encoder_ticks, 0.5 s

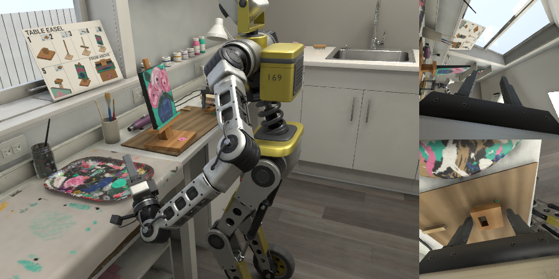R joints 69 74 -95 82 -76 62 94, 406 -425 37, 1 26 -97, -100 3 0, 75. L joints -47 48 18 74 15 96 -32, 236 473 176, 69 -51 52, -29 48 83, 50. Torso joints 411. Base. Camera -344 1146 617, 40 -82 -40, -91 -42 -4
2830,2885,968,2984,1180,2756,3119,75,1514,2593,2256,2889,2218,3135,1685,50,411,0,0,2048

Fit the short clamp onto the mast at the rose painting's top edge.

2839,2893,973,2995,1177,2768,3126,44,1514,2593,2256,2889,2218,3135,1685,50,411,0,0,2048
